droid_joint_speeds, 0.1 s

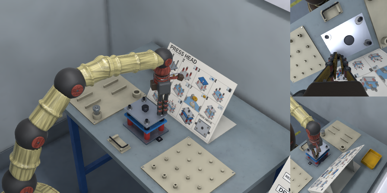R joints 16 23 16 66 0 75 -159, 680 -184 127, 0 0 -100, 60 80 0, 10. Torso joints 49. Base. Camera -514 -1050 1470, 59 47 -65, 62 -79 -1

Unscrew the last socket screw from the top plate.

[-0.01, -0.02, 0.01, 0.02, -0.02, -0.03, -0.07, 0.84, 0.000, 0.000, 0.000, 0.00]
